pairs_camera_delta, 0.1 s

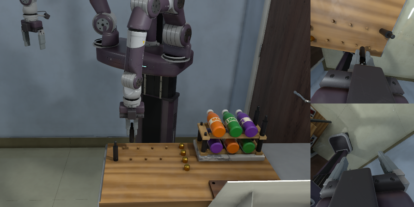R -603 -292 1522, -3 90 44, -89 -23 40, 94. L -95 112 1231, -4 89 45, -100 0 -7, 19. Base. Camera 752, 4 -90 -44

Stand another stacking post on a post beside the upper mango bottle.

R: position x=+0 y=+0 z=+0 rotation rx=+0.0 ry=-0.1 rz=+0.1 | L: position x=+48 y=-11 z=-14 rotation rx=+0.0 ry=+0.1 rz=-0.4 grip=-19 | base forward=+0 left=+0 turn_left=+0.0
